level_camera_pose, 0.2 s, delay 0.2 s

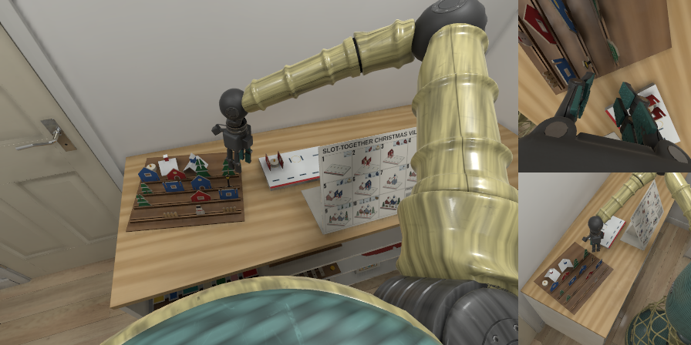R -68 609 589, 0 100 1, 56 -1 83, 45. Base. Head -24 49. Camera 741, 0 75 66, 100 0 0
R483652397500600501556499583045 B500500500 E500500

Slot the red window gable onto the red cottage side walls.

R462650384500600500532500595045
